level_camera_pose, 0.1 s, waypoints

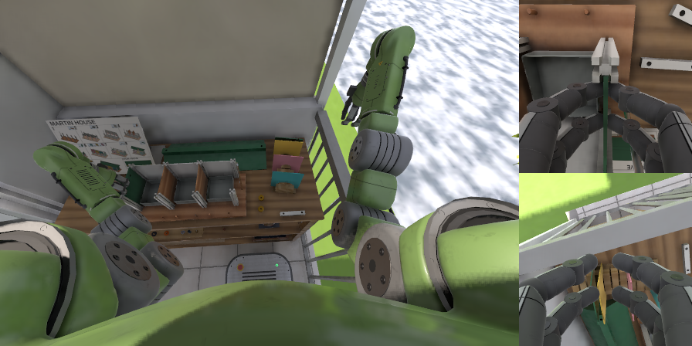R 349 480 518, 0 100 0, -20 0 -98, 13, tips 18 -15 147, 18 15 147, -18 14 146, -18 -14 147. L -581 666 308, 1 100 6, -100 2 -4, 0, tips 19 7 146, 18 -7 146, -18 -6 146, -18 7 146. Base. Camera 837, 0 87 50, 100 0 0
R587620379500600500480500402013t500500500i500500500m500500500r500500500 L355667327501600506400502496000t500500500i500500500m500500500r500500500 B500500500

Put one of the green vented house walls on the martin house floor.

R587620379500600501479501402013m500499500 Lt500501500i500499500m500499500r500501500
